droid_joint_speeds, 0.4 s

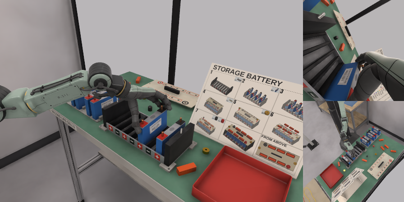R joints 47 22 87 13 -60 -55, 581 -483 966, 8 -50 -86, 99 -3 10, 115, tips 20 -22 141, 29 139 141, 6 139 143, -16 132 142. Torso joints 730. Base. Camera 49 -851 1414, 71 50 -49, 58 -81 2

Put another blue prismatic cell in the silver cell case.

[-0.05, 0.05, -0.17, -0.10, 0.04, 0.02, 0.00, 0.000, 0.000, 0.000, 0.000, 0.000, 0.000, 0.000, 0.000, 0.000, 0.000, -0.007, 0.003, 0.000, 0.000, 0.000, 0.000]
